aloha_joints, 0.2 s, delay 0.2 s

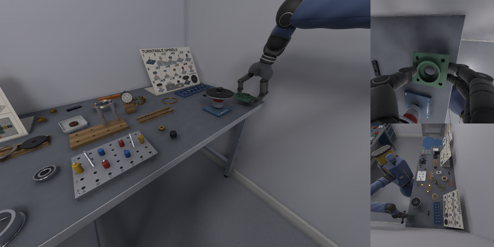R joints 142 49 -129 100 -74 30 -80, 778 -387 55, 18 14 -97, -78 -59 -23, 69, tips 0 -46 176, 15 45 178, -15 45 178. Torso joints 282. Base. Head -3 34. Camera 143 -10 316, 82 -4 -56, -5 -100 0
[2.481, 0.858, -2.252, 1.743, -1.294, 0.521, -1.397, 0.45, 0.000, -0.046, 0.176, 0.015, 0.045, 0.178, -0.015, 0.045, 0.178, 0.282, 0.000, 0.000, 0.000, -0.053, 0.594]

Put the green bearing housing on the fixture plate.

[2.514, 0.837, -2.257, 1.717, -1.313, 0.558, -1.412, 0.35, 0.000, -0.025, 0.172, 0.015, 0.028, 0.176, -0.015, 0.028, 0.175, 0.280, 0.000, 0.000, 0.000, -0.053, 0.594]
